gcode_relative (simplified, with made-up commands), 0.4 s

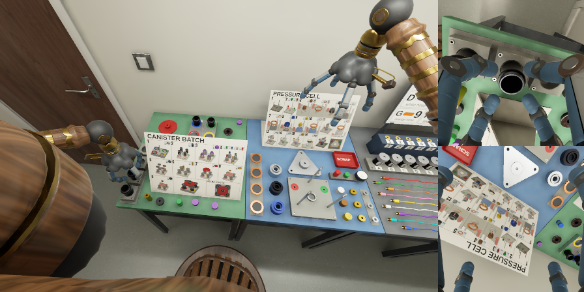R 751 -214 1236, 0 0 -100, 0 100 0, 195, tips 0 -110 179, 109 0 179, 0 109 179, -109 0 179. L 367 533 935, 0 0 -100, 29 96 0, 58, tips 0 39 179, 39 0 179, 0 -39 179, -38 0 179. Base. Camera 105 24 1720, 54 18 -82, 31 -95 0

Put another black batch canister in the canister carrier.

T1 G91 G1 X-0.1 Y0.0 Z0.0
T2 G91 G1 X-0.5 Y-0.1 Z-8.3 A0.0 B0.0 C0.0 S58.4
